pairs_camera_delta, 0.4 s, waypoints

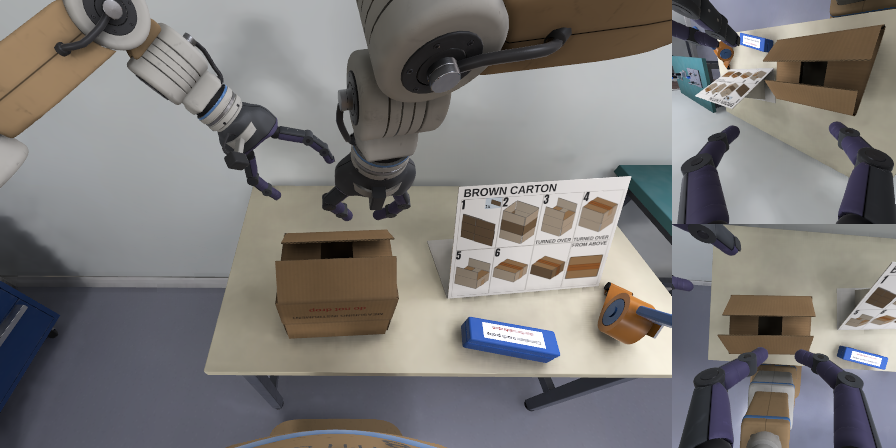R 44 -15 454, -1 37 93, 100 -2 2, 30, tips 0 -27 144, 0 20 144. L -63 -84 520, 59 46 66, -80 46 40, 105, tips 0 61 146, 0 -61 147. Base. Head 0 50. Camera 738, 0 -64 -77

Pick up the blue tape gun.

R: position x=+0 y=+0 z=+0 rotation rx=+0.0 ry=+0.1 rz=-0.1 grip=+19 thumb thumb_x=+0 thumb_y=-6 thumb_z=+2 index index_x=+0 index_y=+13 index_z=+3 | L: position x=-1 y=+0 z=+0 rotation rx=+0.1 ry=-0.2 rz=+0.0 grip=+1 thumb thumb_x=+0 thumb_y=+0 thumb_z=+0 index index_x=+0 index_y=+0 index_z=+0 | base forward=+0 left=+0 turn_left=+0.0
